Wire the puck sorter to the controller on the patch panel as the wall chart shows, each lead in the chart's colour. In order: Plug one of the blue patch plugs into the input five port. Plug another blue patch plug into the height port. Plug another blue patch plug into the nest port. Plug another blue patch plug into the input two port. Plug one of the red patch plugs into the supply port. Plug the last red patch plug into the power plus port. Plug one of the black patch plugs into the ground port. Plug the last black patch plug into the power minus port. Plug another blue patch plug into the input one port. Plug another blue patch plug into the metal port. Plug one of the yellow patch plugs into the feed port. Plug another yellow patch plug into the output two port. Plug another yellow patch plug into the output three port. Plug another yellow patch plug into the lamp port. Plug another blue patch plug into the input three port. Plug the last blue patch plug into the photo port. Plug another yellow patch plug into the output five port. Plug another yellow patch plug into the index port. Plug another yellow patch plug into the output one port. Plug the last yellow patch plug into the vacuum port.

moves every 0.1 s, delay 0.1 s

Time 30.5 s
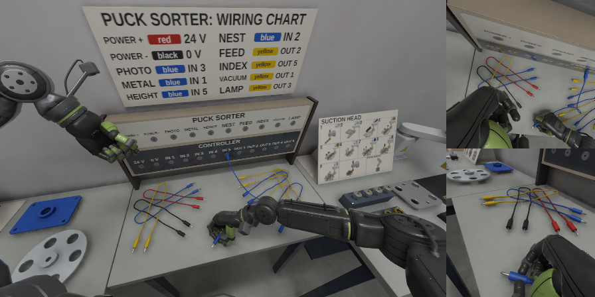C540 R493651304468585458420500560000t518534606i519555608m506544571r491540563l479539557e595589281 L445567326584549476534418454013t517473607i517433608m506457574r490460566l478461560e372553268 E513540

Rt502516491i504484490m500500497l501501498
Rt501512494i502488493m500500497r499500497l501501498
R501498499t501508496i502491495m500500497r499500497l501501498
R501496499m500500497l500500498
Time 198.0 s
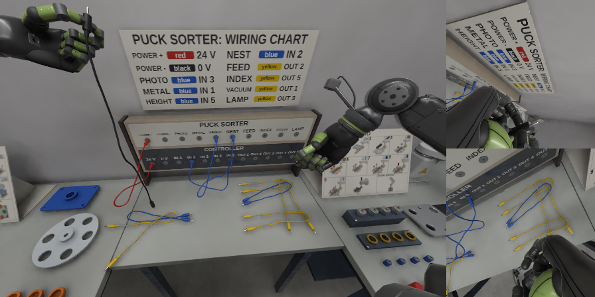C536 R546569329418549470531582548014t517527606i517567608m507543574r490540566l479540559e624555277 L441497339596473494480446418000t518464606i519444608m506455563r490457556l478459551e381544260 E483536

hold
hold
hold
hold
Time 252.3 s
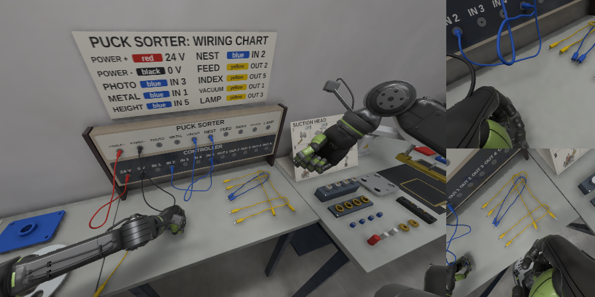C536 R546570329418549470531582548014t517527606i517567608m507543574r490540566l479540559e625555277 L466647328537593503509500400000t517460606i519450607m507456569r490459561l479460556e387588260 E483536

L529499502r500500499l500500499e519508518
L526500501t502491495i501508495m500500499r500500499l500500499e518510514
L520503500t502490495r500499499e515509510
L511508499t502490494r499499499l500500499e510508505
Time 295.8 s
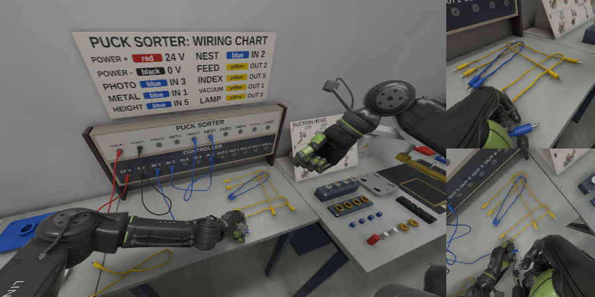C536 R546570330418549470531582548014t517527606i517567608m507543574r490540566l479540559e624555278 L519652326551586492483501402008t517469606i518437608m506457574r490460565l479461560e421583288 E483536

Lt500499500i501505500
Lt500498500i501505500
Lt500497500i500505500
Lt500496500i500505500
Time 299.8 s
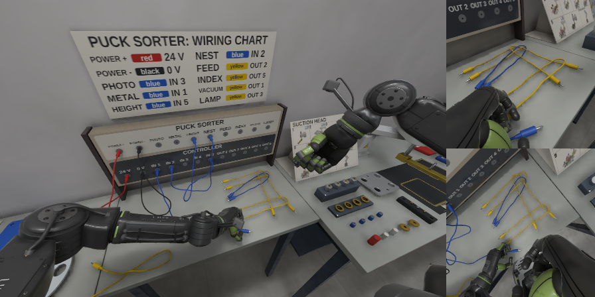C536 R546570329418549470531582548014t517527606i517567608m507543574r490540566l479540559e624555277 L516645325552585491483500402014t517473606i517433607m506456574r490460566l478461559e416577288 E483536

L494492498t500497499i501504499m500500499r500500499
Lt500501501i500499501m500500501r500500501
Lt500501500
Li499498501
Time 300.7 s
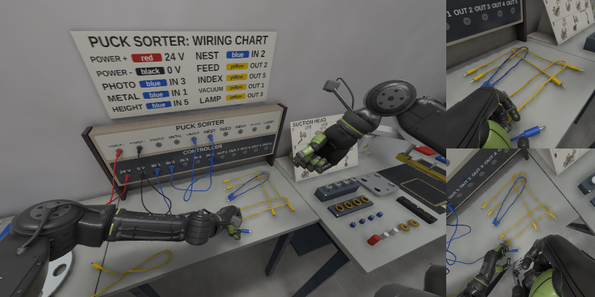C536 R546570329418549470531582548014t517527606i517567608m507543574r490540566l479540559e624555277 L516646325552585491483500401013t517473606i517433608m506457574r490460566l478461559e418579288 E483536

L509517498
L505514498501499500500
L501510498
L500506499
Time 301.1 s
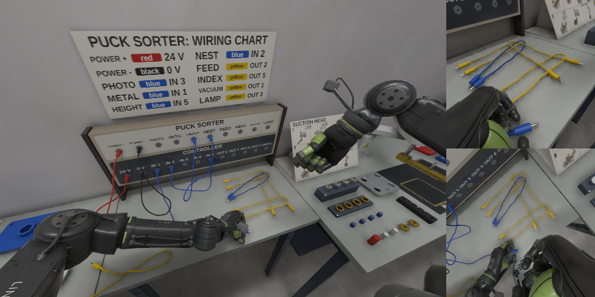C536 R546570329418549470531582548014t517527606i517567608m507543574r490540566l479540559e624555277 L520653324552585492485500401013t517473606i517433608m506457574r490460566l478461559e421585287 E483536

L499502499
Li500499500
Lt500495500i501505500
hold
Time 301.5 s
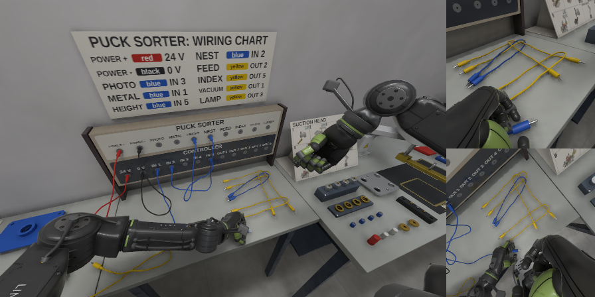C536 R546570329418549470531582548014t517527606i517567608m507543574r490540566l479540559e624555278 L520654325552585493485500401013t518473606i517434607m506457574r490460566l478461559e421586287 E483536

hold
Li500505500
hold
L499500499t499498500i500504500e502496502
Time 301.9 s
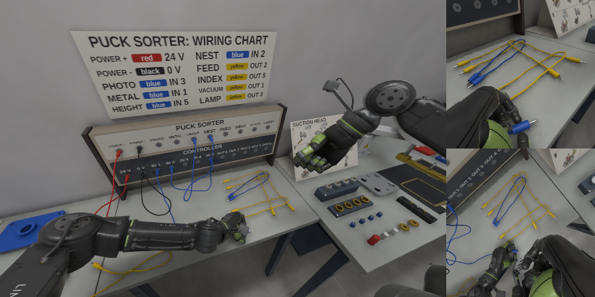C536 R546570329418549470531582548014t517527606i517567608m507543574r490540566l479540559e624555278 L520654325552585493485500401005t518468606i518440607m506457574r490460566l478461559e421586287 E483536

L500498499t499497500i500504500
L499495499i500499500
L499490498t500498499i501503499
L499484498t501491495i502510494m500500497r500500497l501500498
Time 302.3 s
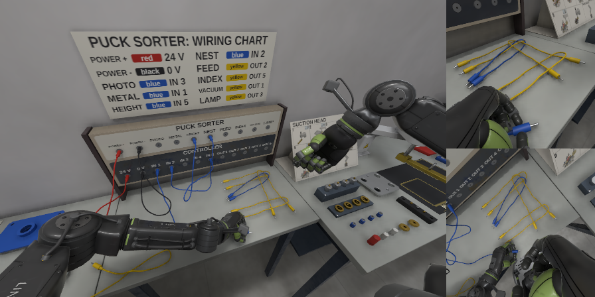C536 R546570329418549470531582548014t517527606i517567608m507543574r490540566l479540559e624555277 L520653325552585492485500401002t517466606i518441608m506457574r490460566l478461559e421584287 E483536

L499482499t502485491i503516490
L499487499t502484491i503516490m500500497r500500497l501500497
Lt502484491m500500497r500500497
Lt502488494i502512494m500500497r500500497l501500498
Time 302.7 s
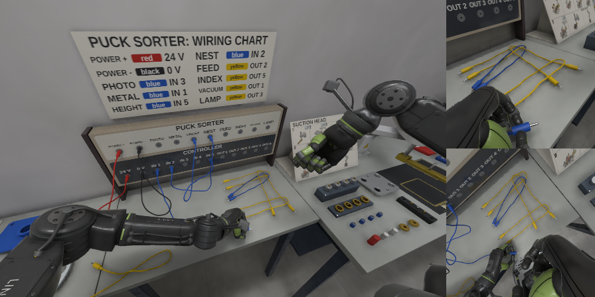C536 R546570329418549470531582548014t517527606i517567608m507543574r490540566l479540559e624555277 L520647325552585493485500401000t518465605i519444607m506457571r490460563l479461557e420581288 E483536

Lt501492496i501508496m500500497r500500497l500500498
L500498498t501493497i501507497m500500497r500500497l500500498
L499491499m500500497l500500498
L499481501499498500500m500500497r500499497l500499498
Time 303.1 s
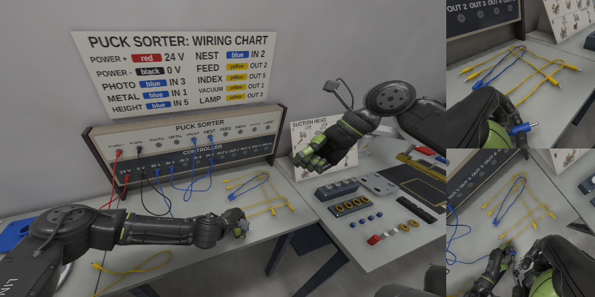C536 R546570329418549470531582548014t517527606i517567608m507543574r490540566l479540559e624555277 L520646324552585492485500401000t518465606i519444608m507456567r490460559l479461554e420580288 E483536

L497466505498494500500e500474507
L495453508496489500500m500499497l500499498e500465508
L492442511494484500500t501492496i502508495r499499499e500459507
L490436512493480500500t501490495i502510494r499499499l500499499e500455505
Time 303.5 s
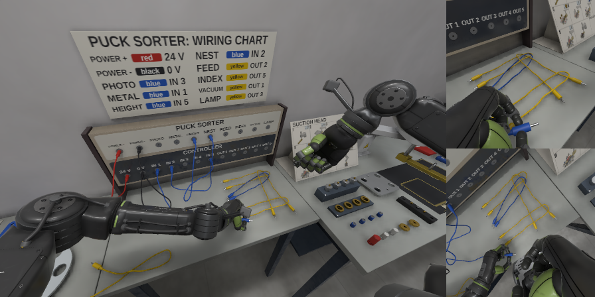C536 R546570329418549470531582548014t517527606i517567608m507543574r490540566l479540559e624555277 L518631328553585495497496400000t518465606i519444608m507456564r491459557l479459552e419566291 E483536

L489434513493479500500t501488494i502512493m500499499e504457503
L488436513492478499500t501487493i502513492r500499499e504460501
L481442510491475498500t501485492i502514491e500465498
L471448506491471496500t503483490i500515490r500499499e496469495
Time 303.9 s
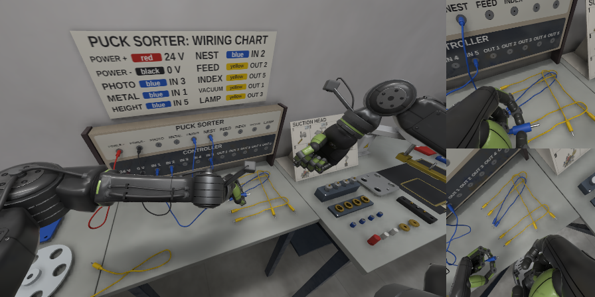C536 R546570329418549470531582548014t517527606i517567608m507543574r490540566l479540559e624555277 L513604334555584503529485405000t516465606i522445607m507455562r490458556l478459551e419549291 E483536

L459456501490467495500e486474491
L451462497490464493500e480479488
L448466496490463491500
L448468497491463490500
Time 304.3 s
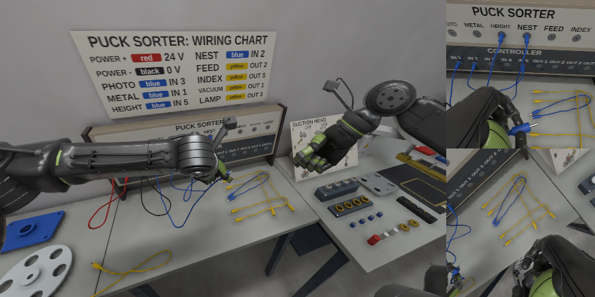C536 R545570329418549470531582548014t517527606i517567608m507543574r490540566l479540559e624555277 L496586335557580519567468433000t517465606i519444607m507455562r490457556l478459551e411540286 E483536

L449471500493463489500
L450479504495463489500
L456494516496464489500e486501492
L465508529498467489500e496526504
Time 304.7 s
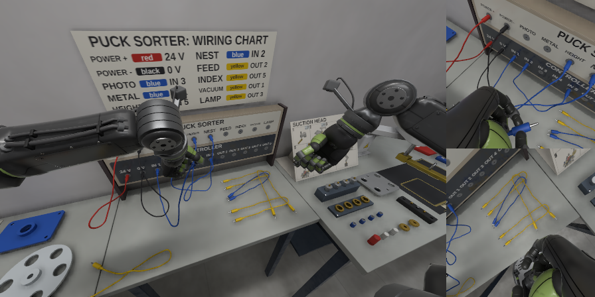C536 R546570329418549470531582548014t517527606i517567608m507543574r490540566l479540559e624555277 L475575337553574542585451479000t517465606i519444607m507455562r490457556l478459551e403538281 E483536

L474518536499473491500e509559516
Re499500500 L480523536500477492500e517571517
L483523536501480493500e521559512
L484521537502483495500e520532509
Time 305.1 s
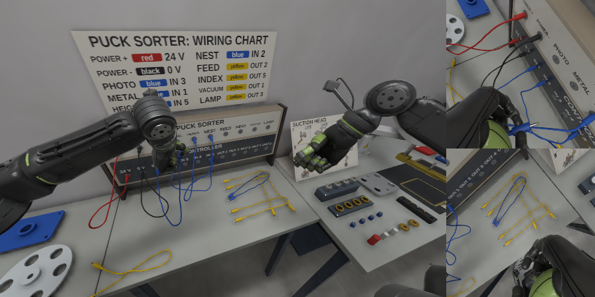C536 R546570329418549470531582548014t517527606i517567608m507543574r490540566l479540559e624555277 L464583353543568559579440512000t517465606i519444607m507455562r490457556l478459551e408562286 E483536

L486518537502487497500
L490511533502493498500
L493506527
L495502520
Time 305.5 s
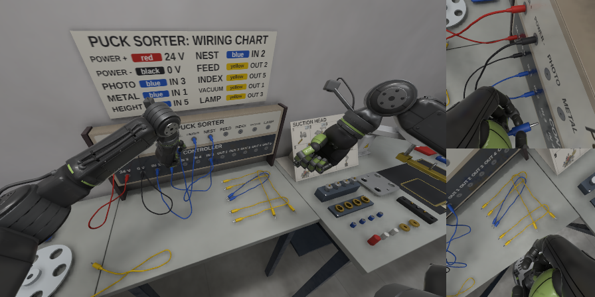C536 R546570329418549470531582548014t517527606i517567608m507543574r490540566l479540559e624555277 L459590369536565566573436523000t517465606i519444607m507455562r490457556l478459551e414566289 E483536

L497500512
hold
L499499500t502488494i502511494l500499499
Lt502493496i501507496r500499499
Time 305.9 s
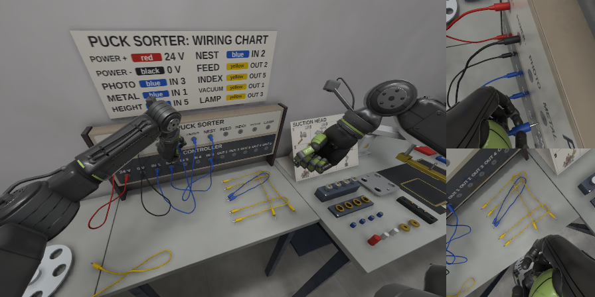C536 R546570329418549470531582548014t517527606i517567608m507543574r490540566l479540559e624555277 L458590373537565567573436523000t517465606i519444607m507455562r490457556l478459551e416565289 E483536

hold
hold
hold
hold
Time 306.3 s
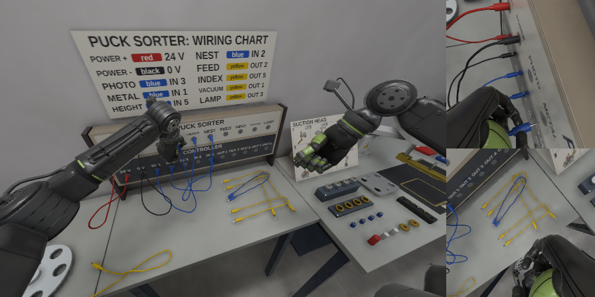C536 R546570329418549470531582548014t517527606i517567608m507543574r490540566l479540559e624555277 L458591373536565567573436523001t518465606i519444607m507455562r490457555l478458550e416565290 E483536

hold
hold
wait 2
L497499500
L495499501
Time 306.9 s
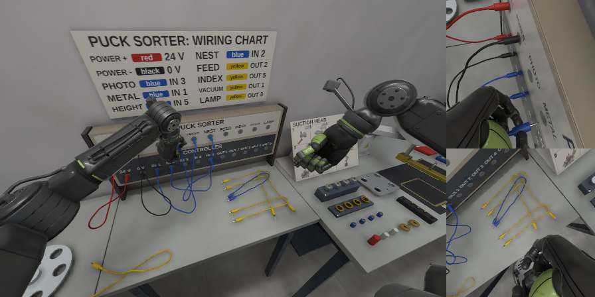C536 R546570329418549470531582548014t517527606i517567608m507543574r490540566l479540559e624555277 L458591373536565567573436523001t518465606i519444607m507455562r490457555l478458550e416565290 E483536

L495499503
L496498504500499500500
L497497504499498500500
L497496503498498500500
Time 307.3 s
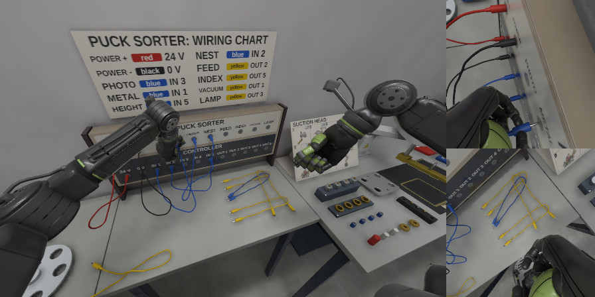C536 R546570329418549470531582548014t517527606i517567608m507543574r490540566l479540559e624555277 L456590375536565567573436524001t517465606i519444607m507455562r490457555l478458550e417564290 E483536

L497495502498497499500
L496495502498496499500t502491496i502509495r500500501l500501501
L496496502498497499500t502489495i502510494
Lt502487494i502512493
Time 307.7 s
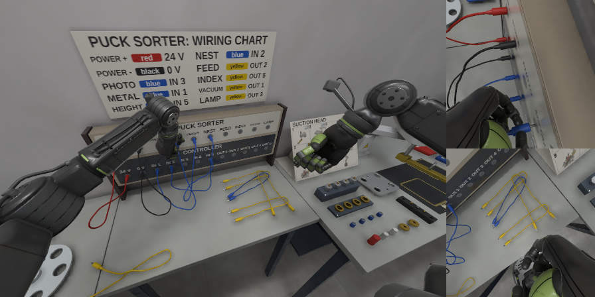C536 R546570329418549470531582548014t517527606i517567608m507543574r490540566l479540559e624555278 L455589376533567566571436529001t517465606i519444608m507455562r490457556l478458551e419563291 E483536

Lt503486492i503514491l501500500
Lt503484491i503515490
L499498499i501516488
hold
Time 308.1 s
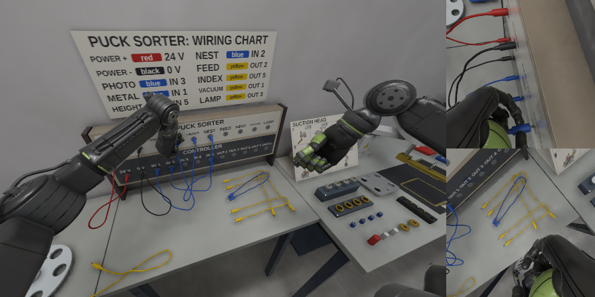C536 R546570329418549470531582548014t517527606i517567608m507543574r490540566l479540559e624555277 L455589377534567566571436530001t516465606i519444608m507455562r490457556l478458551e419562291 E483536

Li504516489
Lt503488493i503512492r500500499
Lt503492496i502509495
Lt503493497i502507496
L498499501
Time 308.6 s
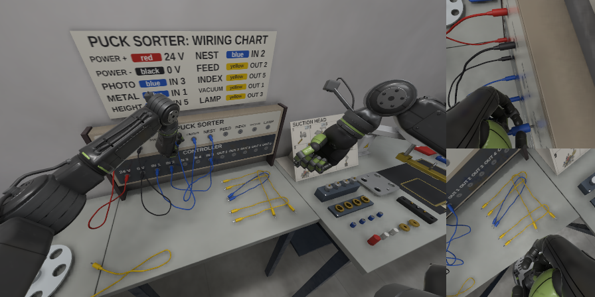C536 R546570329418549470531582548014t517527606i517567608m507543574r490540566l479540559e624555277 L455589376533567566571436529001t517465606i519444608m507455562r490457556l478458551e419563291 E483536

L496498505t502492496i501509495
L496497507t502490495i501511493
L496497508t503488494i502512492
L495498508t504486493i503514491
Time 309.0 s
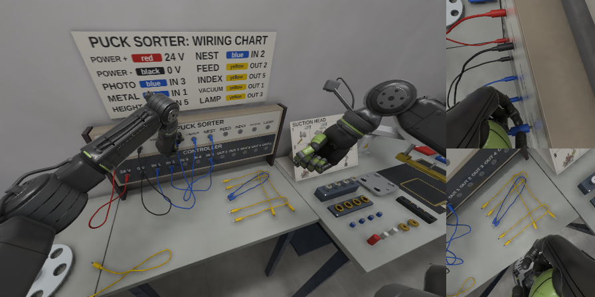C536 R546570329418549470531582549014t517527606i517567608m507543574r490540566l479540559e624555278 L455589378534568566571436530001t516465606i519444608m507455562r490457556l478458551e421562293 E483536

L495500507t505485492i504515490
L496500506t505484491i504516489
L498500505
L497498505
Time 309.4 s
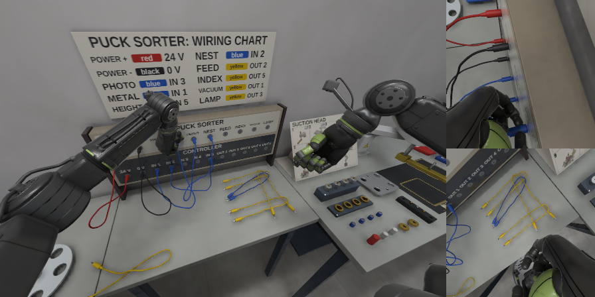C536 R545570330418549470531582548014t517527606i517567608m507543574r490540566l479540559e624555278 L454589380533568566571436530001t516465605i518444608m507455562r490457556l478458551e421562293 E483536

L496497505t505484492
L495497505
L495498505
L496498502t504484491
L497498498
